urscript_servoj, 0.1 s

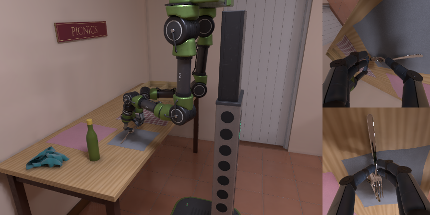R joints -19 -3 94 -19 -56 -149, 496 -110 54, 0 0 -100, -99 10 0, 2, tips 0 -10 145, 12 9 146, -12 9 146. L joints -18 -6 104 -5 -77 -97, 453 27 104, 3 -61 -79, 54 68 -50, 39, tips 0 28 145, 12 -28 147, -12 -27 147. Torso joints 760. Base. Camera -222 1261 726, 35 -87 -34, -93 -36 -3
servoj([-0.3306, -0.0437, 1.6443, -0.3330, -0.9790, -2.6087]) # right
rq_move(251) # right
set_thumb([0.000, -0.010, 0.145]) # right
set_index([0.012, 0.009, 0.146]) # right
set_middle([-0.012, 0.009, 0.146]) # right
servoj([-0.3121, -0.1067, 1.8228, -0.0861, -1.3384, -1.6880]) # left
rq_move(176) # left
set_thumb([0.000, 0.028, 0.145]) # left
set_index([0.012, -0.028, 0.147]) # left
set_middle([-0.012, -0.027, 0.147]) # left
set_torso([0.760])
set_base([0.000, 0.000, 0.0000])

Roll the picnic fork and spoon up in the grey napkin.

servoj([-0.4172, -0.0096, 1.6055, -0.3683, -0.9931, -2.5482]) # right
rq_move(255) # right
set_thumb([0.000, -0.002, 0.142]) # right
set_index([0.012, 0.002, 0.144]) # right
set_middle([-0.012, 0.001, 0.142]) # right
servoj([-0.2985, -0.1004, 1.8254, -0.1085, -1.2958, -1.8825]) # left
set_thumb([0.000, 0.029, 0.145]) # left
set_middle([-0.012, -0.028, 0.147]) # left
